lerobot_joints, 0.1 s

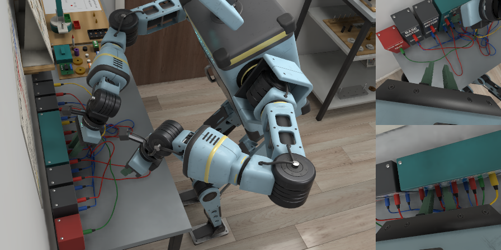R joints 114 -9 -101 63 61 -72 80, 612 109 88, 50 0 -87, 0 -100 0, 23. L joints 141 74 -116 125 88 -55 9, 483 285 176, 37 -32 -87, -67 -75 -1, 23. Torso joints 387. Base. Camera 668 963 1110, -32 -62 -72, -94 33 13
{"right_j1.pos": 114.0, "right_j2.pos": -9.3, "right_j3.pos": -100.8, "right_j4.pos": 63.0, "right_j5.pos": 60.5, "right_j6.pos": -71.9, "right_j7.pos": 80.4, "right_grip.pos": 21, "left_j1.pos": 141.1, "left_j2.pos": 73.5, "left_j3.pos": -115.5, "left_j4.pos": 124.5, "left_j5.pos": 87.7, "left_j6.pos": -54.6, "left_j7.pos": 9.4, "left_grip.pos": 21, "t1.pos": 386.5, "forward.pos": 0.0, "left.pos": 0.0, "turn_left.pos": 0.0}

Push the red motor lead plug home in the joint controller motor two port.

{"right_j1.pos": 113.7, "right_j2.pos": -9.3, "right_j3.pos": -100.9, "right_j4.pos": 62.7, "right_j5.pos": 60.3, "right_j6.pos": -71.7, "right_j7.pos": 80.3, "right_grip.pos": 21, "left_j1.pos": 141.0, "left_j2.pos": 73.5, "left_j3.pos": -115.5, "left_j4.pos": 124.5, "left_j5.pos": 87.7, "left_j6.pos": -54.6, "left_j7.pos": 9.4, "left_grip.pos": 21, "t1.pos": 386.6, "forward.pos": 0.1, "left.pos": 0.0, "turn_left.pos": 0.0}
